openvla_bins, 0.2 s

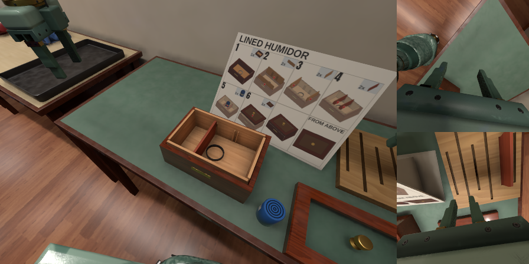R 479 31 382, 6 55 84, 87 39 -31, 26. L -317 -163 395, 1 64 77, 0 -77 64, 66. Base. Camera 472, 0 -64 -77

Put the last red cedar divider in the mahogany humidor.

167 132 125 120 124 131 60 128 128 128 128 128 128 153 128 128 128
